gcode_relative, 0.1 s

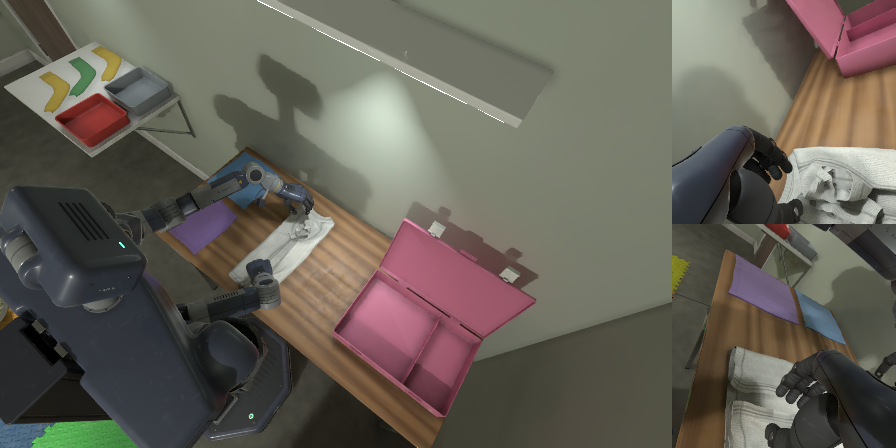R 297 9 73, 4 8 -100, 47 88 9, 30, tips 15 24 124, 21 70 125, 4 70 125, -12 70 122, -28 71 109. L 587 56 96, 3 -23 -97, -58 79 -20, 30, tips 15 -24 125, 21 -69 126, 4 -70 125, -12 -70 121, -28 -72 109. Base. Camera 106 -389 1161, 42 25 -87, 59 -80 6

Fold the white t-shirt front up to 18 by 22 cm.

T1 G91 G1 X9.2 Y-6.7 Z7.6 A0.9 B-0.2 C0.2 S30.8
T2 G91 G1 X6.4 Y11.7 Z1.2 A2.3 B0.1 C1.1 S30.2
